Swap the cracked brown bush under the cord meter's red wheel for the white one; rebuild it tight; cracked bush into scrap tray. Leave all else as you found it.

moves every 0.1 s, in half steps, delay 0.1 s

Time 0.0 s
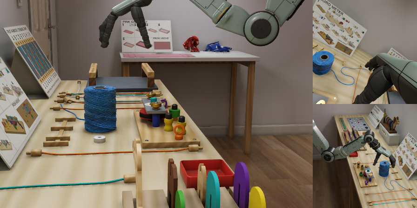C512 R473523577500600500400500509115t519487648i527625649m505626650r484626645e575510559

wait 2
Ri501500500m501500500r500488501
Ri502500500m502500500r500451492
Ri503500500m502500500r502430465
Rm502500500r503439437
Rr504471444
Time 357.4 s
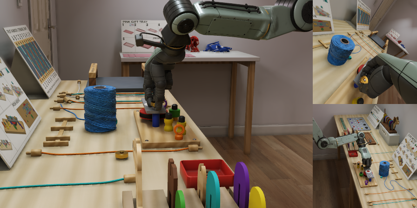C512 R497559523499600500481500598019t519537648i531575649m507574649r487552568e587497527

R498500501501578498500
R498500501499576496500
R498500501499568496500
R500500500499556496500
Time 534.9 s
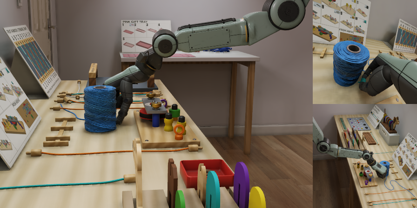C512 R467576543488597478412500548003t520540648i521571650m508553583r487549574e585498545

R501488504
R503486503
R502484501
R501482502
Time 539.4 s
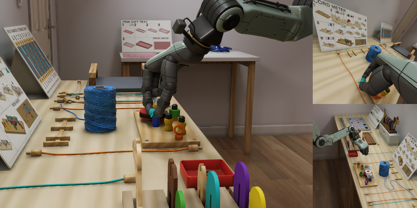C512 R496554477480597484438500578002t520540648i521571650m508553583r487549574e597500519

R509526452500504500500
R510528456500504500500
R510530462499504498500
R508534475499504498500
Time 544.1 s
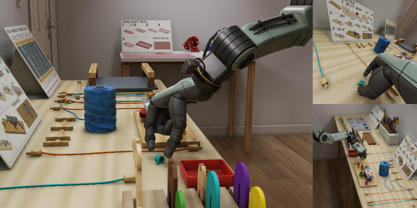C512 R499571463479596483435500576020t520529649i520584650m508552589r487548579e593495510

R499496502494468502500
R497498503495466504500
R497500503493466504500
R499498502493466504500
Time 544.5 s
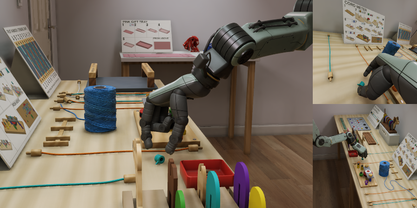C512 R499570463483595474419501558021t519528649i520584650m508552589r487548579e599500518

R499496502493466504500
R499498502494466502500
R497498503495464504500
R495498504493464504500
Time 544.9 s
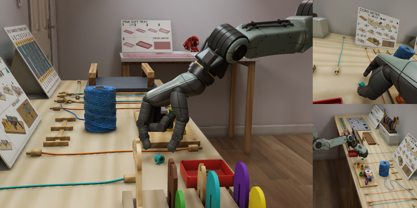C512 R498569463489594467406501534021t519528649i520584650m508552589r487548579e603503525

R497500505492466502500
R497498503492466502500
R497500503492466502500
R497502503494466500500
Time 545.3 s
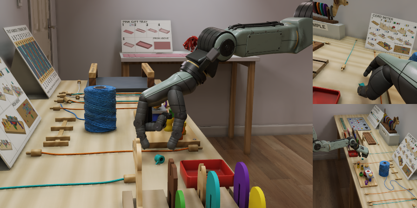C512 R498569463497592460400500507021t519528649i520584650m508552589r487548579e604504530

R496504501493466498500
R496504499491466498500
R496504501493466498500
R497504503493466498500
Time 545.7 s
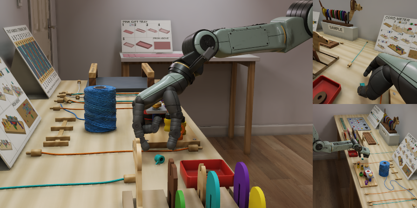C512 R498569463509589456402501481021t519528649i520584650m508552589r487548579e600503531

R496502501493466498500
R498502501493468498500
R498502499493470498500
R498502501495476497500
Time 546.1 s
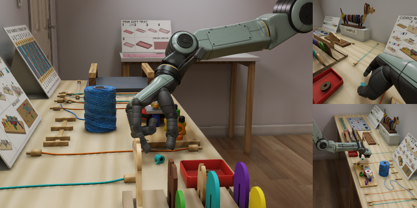C512 R498570463521587455410500457021t519528649i520584650m508552589r487548579e591500531

R498500501496480499500
R498502501498484499500
R500502500498488499500
hold
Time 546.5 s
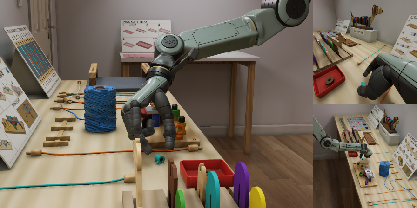C512 R498570463528585456416500445021t519528649i520584650m508552589r487548579e582496531

R501500502500498500500
hold
hold
R500504500
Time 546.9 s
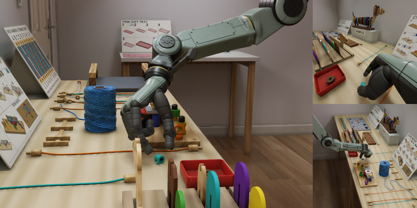C512 R498570463530585457418499443021t519528649i520584650m508552589r487548579e581495531

R500508500
R499510498
R499512498
R500514500
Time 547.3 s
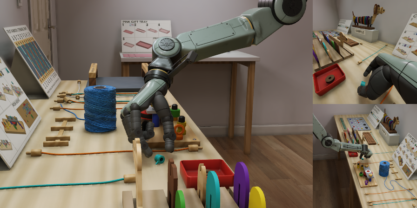C512 R498572463530585457418500443021t519528649i520584650m508552589r487548579e580494531

R500514500
R500514500
R500512500
R500510500
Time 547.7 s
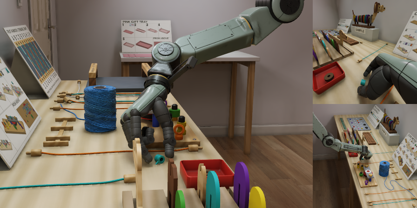C512 R498575463530585457418500443021t519528649i520584650m508552589r487548579e578493530

R502508499
hold
hold
R501506498
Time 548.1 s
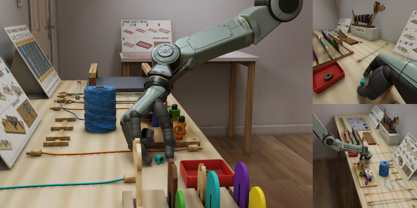C512 R497576463530585457418500443021t521528649i520584650m508552589r487548579e577493530

Rt498500500
Rt498501500
R504504499
R504502499
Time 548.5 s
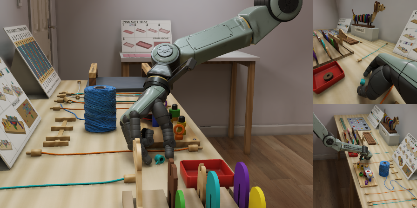C512 R497576463530585457418500443021t520528649i520584650m508552589r487548579e577493530

Rt498501499
hold
Rt498501500
hold
Rt499500500i500499500
Rt500504500i501496500
Rt500507500i501492500
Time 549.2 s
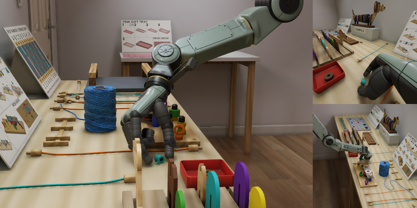C512 R498576463530585457418500443021t519529649i520584650m508552589r487548579e578493530

Rt500510500i501490500
Rt500501500i500499500
Rt499503499i500498499m500500498r500500498
Rt499503499i500498499m500500496r500500497
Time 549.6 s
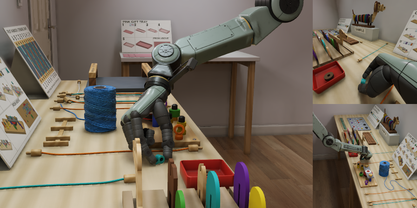C512 R498576463530585457418500443010t521535649i521576650m508553589r487548579e578493530

Ri500497500r500500497
Rm500500497r500501497
Rm500500498
hold
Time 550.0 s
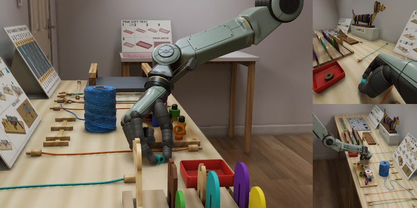C512 R498576463530585457418500443008t521537648i521574650m508553585r487549575e578493530

Rt499502500i500499500
Rm500500499
hold
Rt499502500i500499500
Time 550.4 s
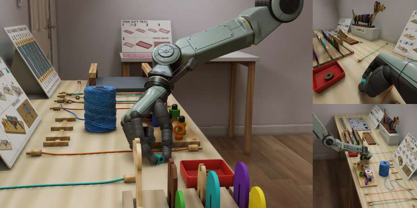C512 R498576463530585457418500443006t521538648i521573650m508553584r487549575e578493530

hold
Ri500499500
Rt499503500i500498500
hold
Rt499503499
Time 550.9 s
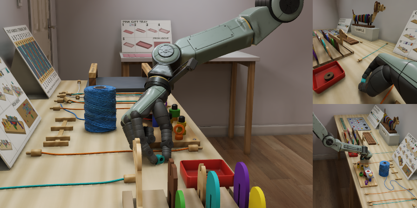C512 R498576463530585457418500443005t521538649i521573650m508553583r487549575e578493530

Rt499504499i501497499
hold
R500500500
R500498500
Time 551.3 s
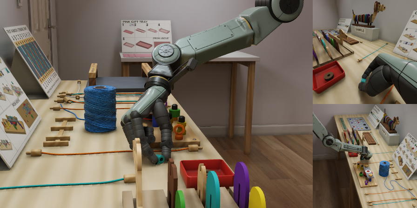C512 R498576463530585457418500443004t521539649i522572650m508553583r487549575e578493530

R499494498
R499492498505500503500
R501494498510500506500
R503494497513500509500
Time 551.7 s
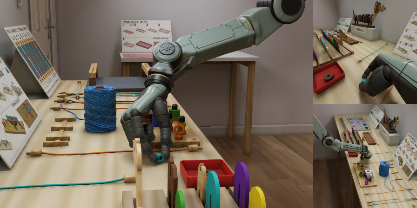C512 R498575463528587459418500443004t520539649i522572650m508553583r487549575e579494530

R503494497518500514500
R503494495523500516500
R504496493528498519500
R504496493529500521500
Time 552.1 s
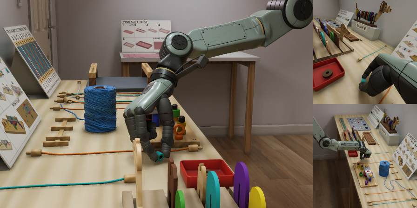C512 R498574463519594473418500443004t520539649i522572650m508553583r487549575e585497529

R506496492529500521500t502503500i500498500
R507498494531500521500
R505500495531500521500
R505500495529500521500t500503499i500496499
